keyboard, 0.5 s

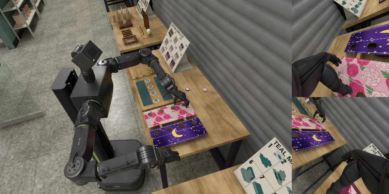R -12 867 439, 0 100 0, 85 0 53, 81, tips 13 -10 103, 18 89 104, 3 89 105, -11 90 102, -24 88 86. L 112 995 909, 0 100 0, -93 0 36, 67, tips 12 1 104, 20 -79 105, 5 -79 105, -8 -34 55, -18 -33 50. Base. Camera 1065, -9 70 71, 99 13 0

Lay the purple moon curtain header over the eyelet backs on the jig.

L> a22 f5 s72 q17
